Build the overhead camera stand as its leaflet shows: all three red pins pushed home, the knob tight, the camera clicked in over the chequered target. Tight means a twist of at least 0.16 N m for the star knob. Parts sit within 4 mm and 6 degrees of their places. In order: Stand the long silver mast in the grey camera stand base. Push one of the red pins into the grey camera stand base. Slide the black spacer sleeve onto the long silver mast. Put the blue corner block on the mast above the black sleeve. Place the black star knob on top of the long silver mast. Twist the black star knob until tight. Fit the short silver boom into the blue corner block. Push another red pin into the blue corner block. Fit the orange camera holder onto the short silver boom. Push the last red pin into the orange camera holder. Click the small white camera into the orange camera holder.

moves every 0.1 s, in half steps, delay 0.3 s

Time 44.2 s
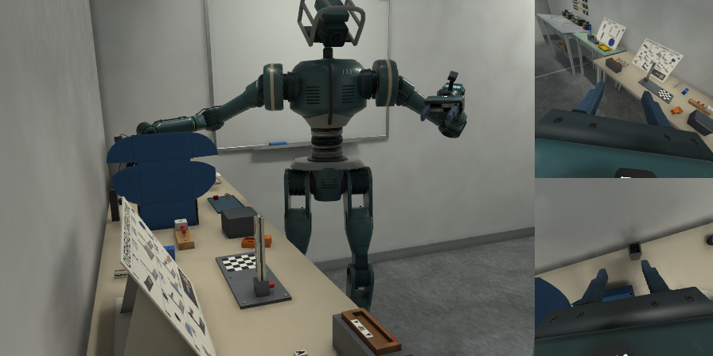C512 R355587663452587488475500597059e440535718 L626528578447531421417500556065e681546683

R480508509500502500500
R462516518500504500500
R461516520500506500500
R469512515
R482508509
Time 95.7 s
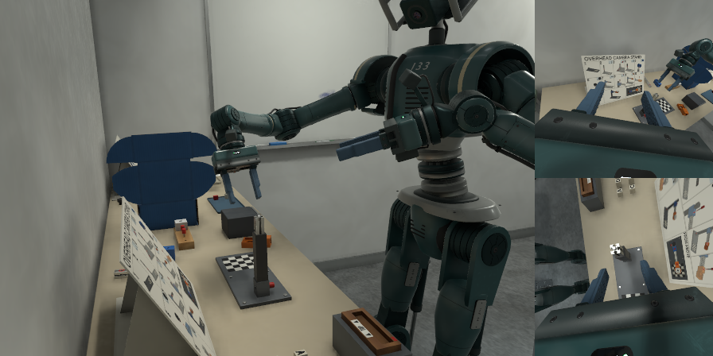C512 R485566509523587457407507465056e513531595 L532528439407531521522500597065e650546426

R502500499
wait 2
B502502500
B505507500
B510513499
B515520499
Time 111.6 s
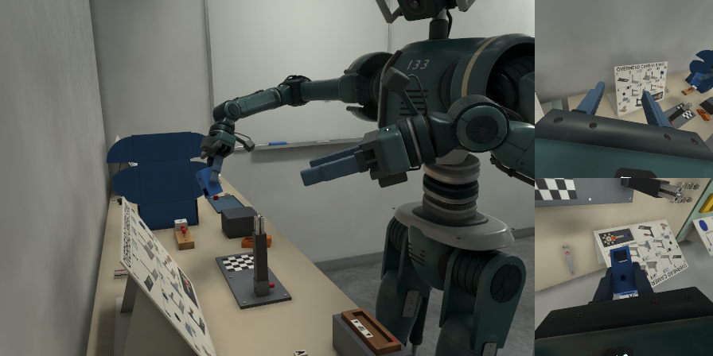C512 R462561527482579441550456426031e524506611 L515528397408531523525500597065e632546381

R535484473489538453500
R535484473491536450500
R534484471491536450500
R534488471493534451500
R535494473495534451500
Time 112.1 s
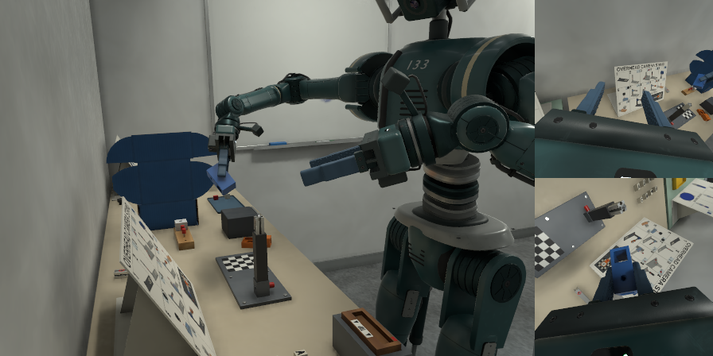C512 R471557519494576436499436423031e523504610 L515528397408531523525500597065e632546381

R535500473497534450500
R537506472499534449500
R536508470501534449500e486496490
R534510471503534448500e485496486
R535510473503532448500e485498488
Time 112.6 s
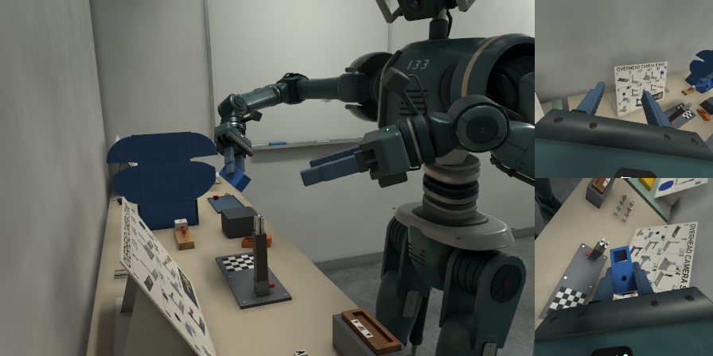C512 R480554512507572431447444436031e521504608 L515528397408531523525500597065e632546381

R533510473502530453500
R530510477503526456500
R525516480504520464500
R518522485503516473500
R508530493
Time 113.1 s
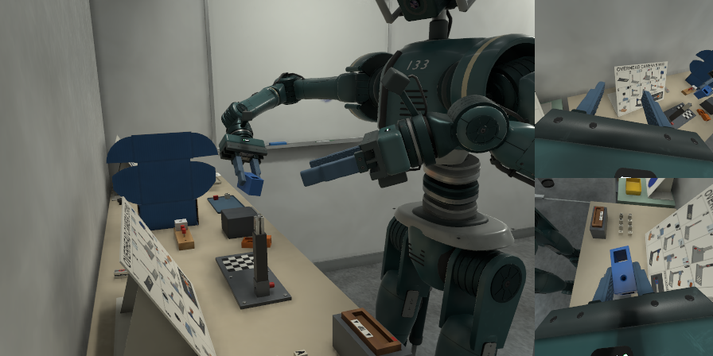C512 R489557504519567428412480458031e517504605 L515528397408531523524500597065e632546381

R502534499501502496500
R500526500
R500514500
hold
R500502500
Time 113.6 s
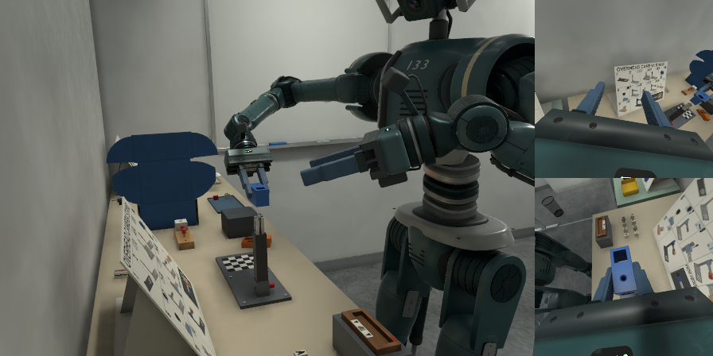C512 R493563500524565427405499468031e515507603 L515528397408531523525500597065e632546381

hold
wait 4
R501500502
hold
hold
hold
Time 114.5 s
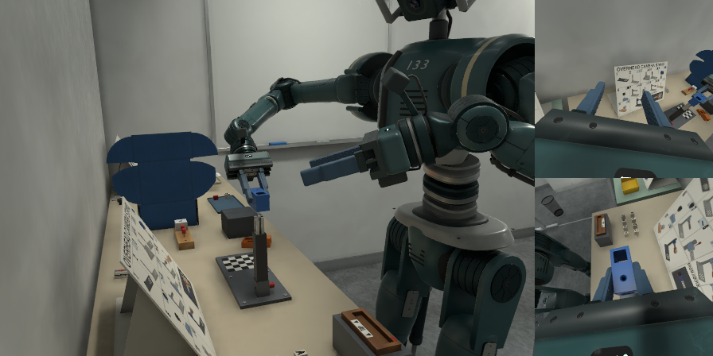C512 R493566500524565428405500468031e515507602 L515528397408531523525500597065e632546381

R498508505499502498500
R493516511
R494516508
R498514501
R499514498
R500514500
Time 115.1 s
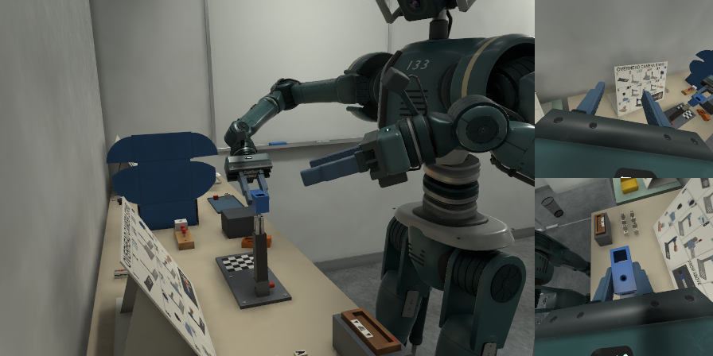C512 R493567502524564427405500469031e515508603 L515528397408531523525500597065e632546381

R500514500
R500514500
R501512502
hold
hold
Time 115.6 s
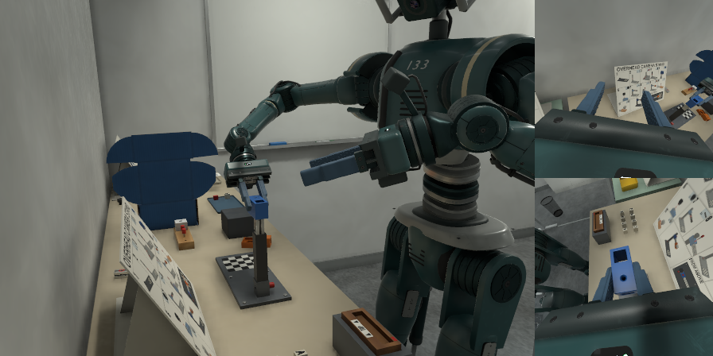C512 R493571502524564427405500469031e515510602 L515528397408531523525500597065e632546381

hold
R501504502
R501498502
R500492500
R500488500
R500490500
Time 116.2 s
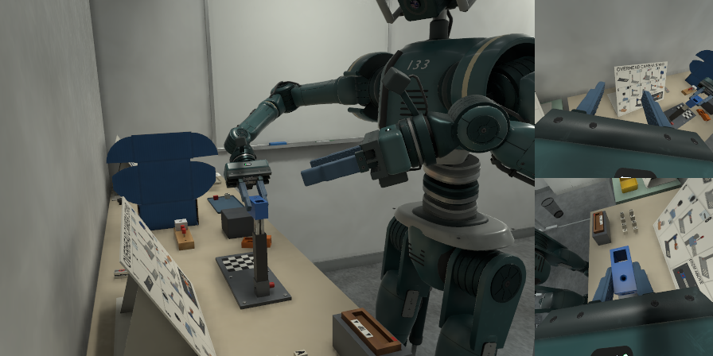C512 R493571502524564427405500469031e515510603 L515528397408531523525500597065e632546381

hold
R500498500
hold
hold
R499504498498502501500
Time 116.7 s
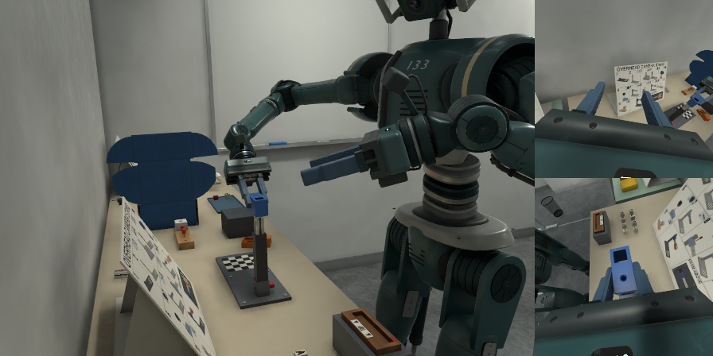C512 R493569502524564427405500469031e515509603 L515528397408531523525500597065e632546381

R499508496
R499512498
R500514500
hold
hold
hold
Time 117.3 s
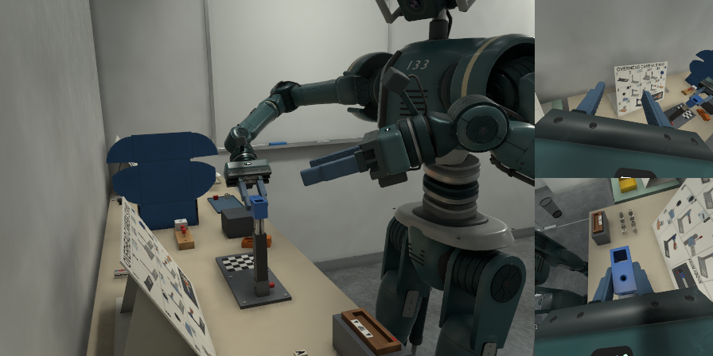C512 R492571502523564426405500470031e515510603 L515528397408531523525500597065e632546381

R500500500
R501492502
R500486500e501490502
R500484500e501490502
Re501492502
hold
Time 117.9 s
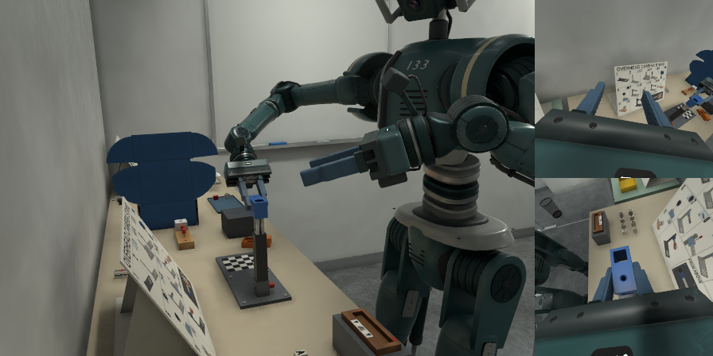C512 R492570502523564427405500470031e515510603 L515528397408531523525500597065e632546381

hold
hold
R498504505
R497508510
R497512510
R499512503
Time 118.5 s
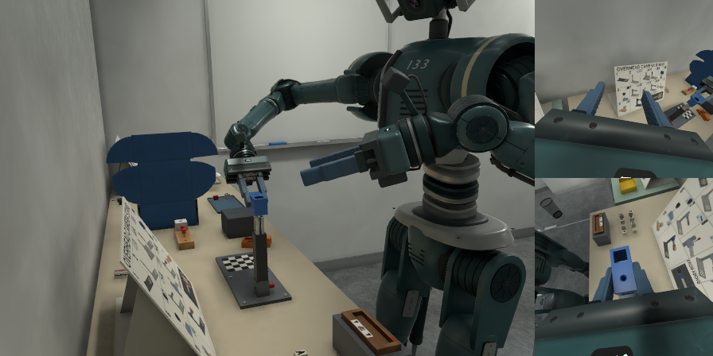C512 R492568502523564426405500470031e515508603 L515528397408531523525500597065e632546381

R500514500
R500514500
hold
R500502500
hold
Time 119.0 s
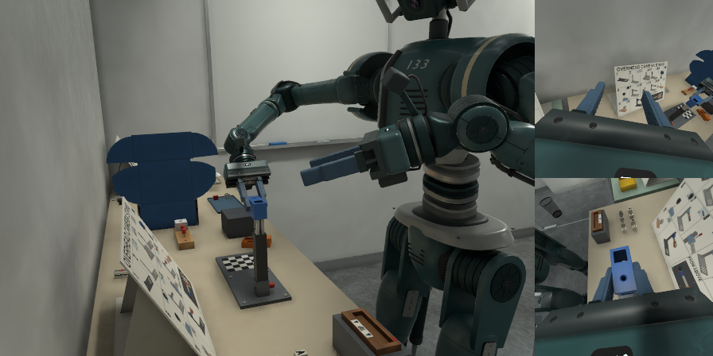C512 R492572503523564427405500470031e515510603 L515528397408531523525500597065e632546381

hold
R500516500
R500532500
R500534500
R500526500
R500522500
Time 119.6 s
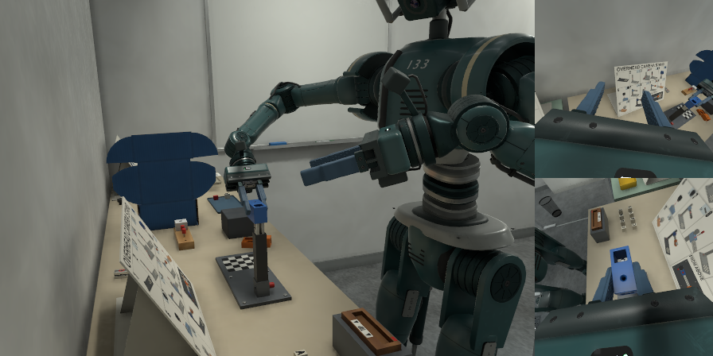C512 R492575503523564427405500470031e515510603 L515528397408531523525500597065e632546381

R499518498
R500512500
hold
hold
hold
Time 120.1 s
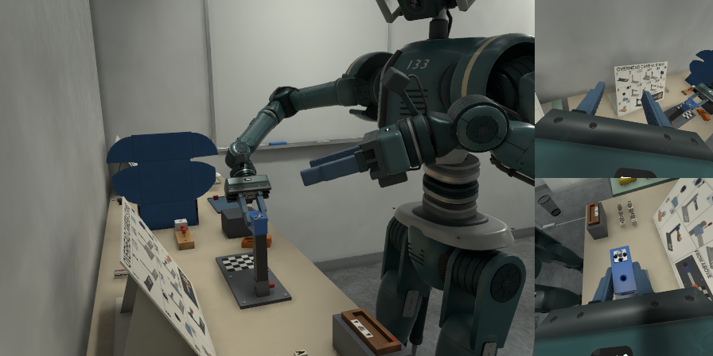C512 R492581503523564427405500470031e514514601 L515528397408531523525500597065e632546381

R500504500500500500518
hold
R499502498
hold
R499490504
R497470514
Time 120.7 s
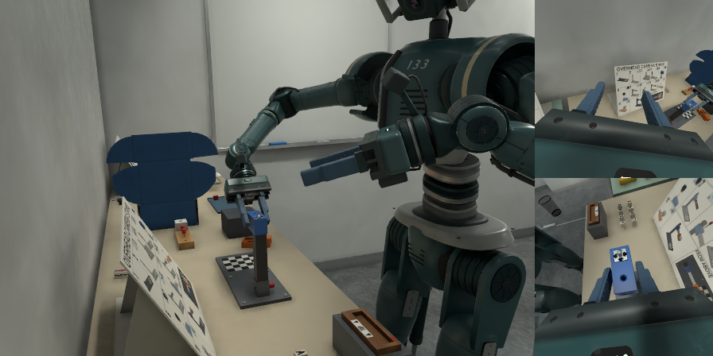C512 R492581503523563426405500470041e514514601 L515528397408531523525500597065e632546381

R497450520
R502438523
R519432523
R542426523
R556426520
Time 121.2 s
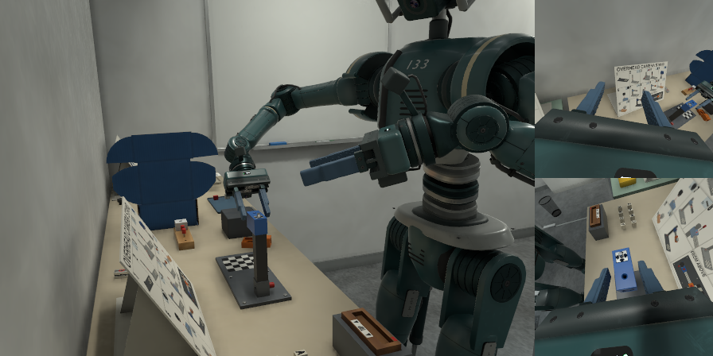C512 R491576506523564426405500470049e516512604 L515528397408531523525500597065e632546381

R557432518
R548444515
R536460511
R522476507
R510490503
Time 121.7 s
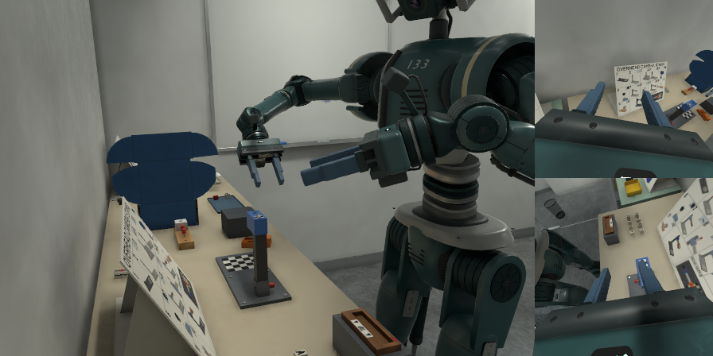C512 R502557511523564426405499470049e528505614 L515528397408531523525500597065e632546381

hold
hold
hold
B498497502
B495492505
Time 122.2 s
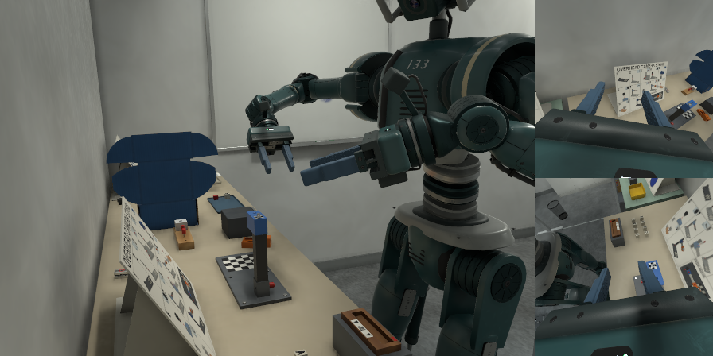C512 R507551513523564426405500470049e532504617 L515528397408531523525500597065e632546381

B492487509
B489482512
B486477515
B483472518
B481469521
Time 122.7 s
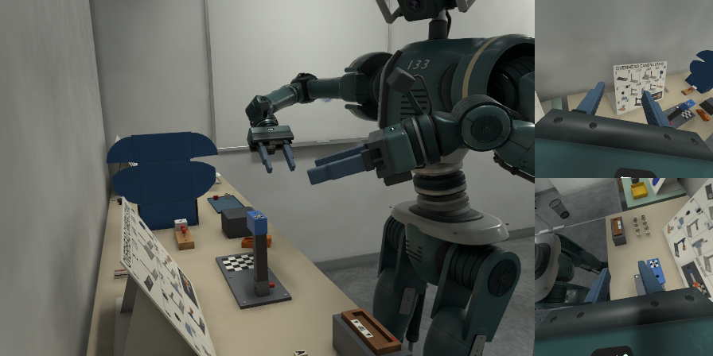C512 R508551516525564427405500468049e531504619 L518528400407531522523500597065e635546385

B479466522
B478464523
B478463524
B478463524
B478464524
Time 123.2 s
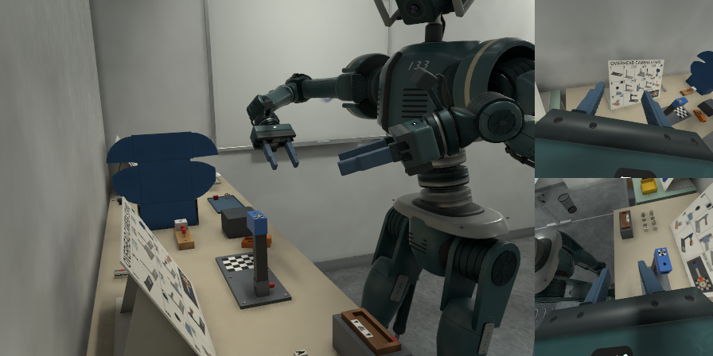C512 R511551527530564429408500461049e527504631 L529528412406531515516500599065e647546405

B479465523
B480467522
B482470520
B485475517
B487479514
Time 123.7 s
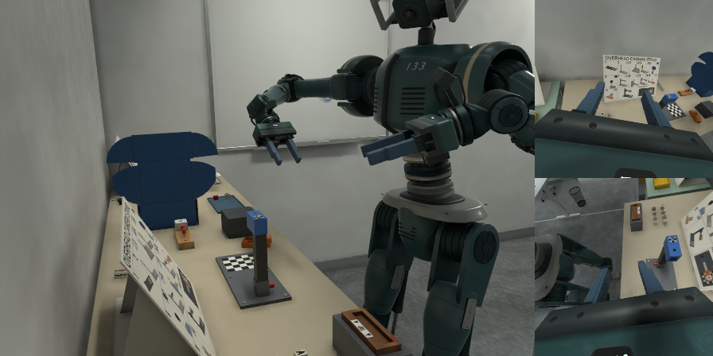C512 R514551540536564431411500454049e520504647 L541528427405531507507500600065e660546432

B490484511
B493489507
B497494504
B498497502
R499500498 B498495504
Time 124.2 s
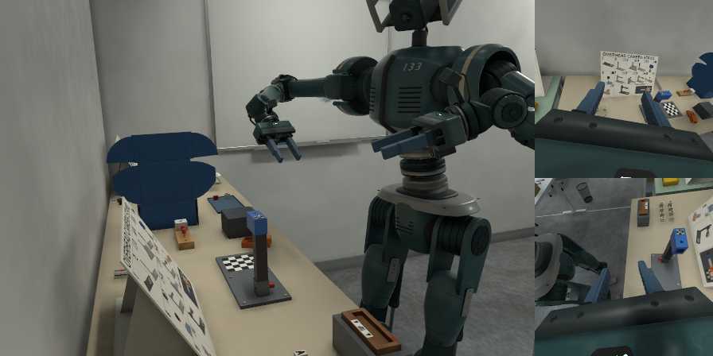C512 R515551550540563434415500448049e515504656 L549528439405531501501501600065e667546450

B496489508
B493483512
B491478515
B490473518
B489469522
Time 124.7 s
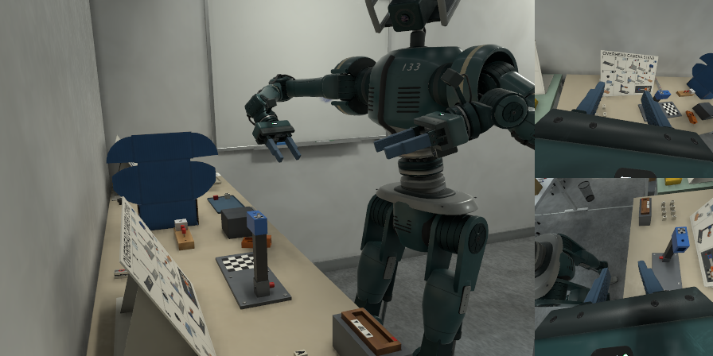C512 R514551552541564435416500446049e513504659 L551528442405531499499500600065e668546455

B487466524
B486465525
B486464525
B487463526
B487464526
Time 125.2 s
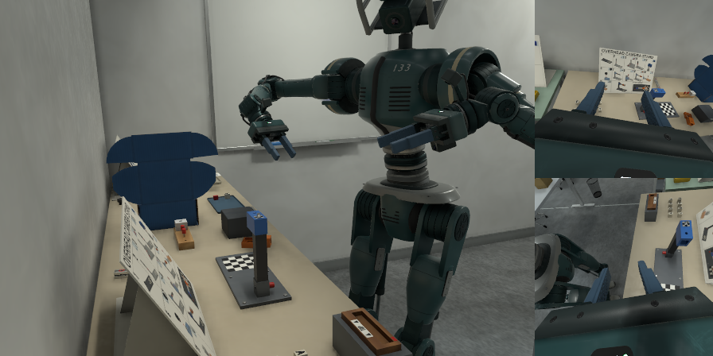C512 R511551562546564438420500440049e503504667 L557528454405531492491500600065e673546476

B487465525
B488468522
B489471520
B491475518
B492479515
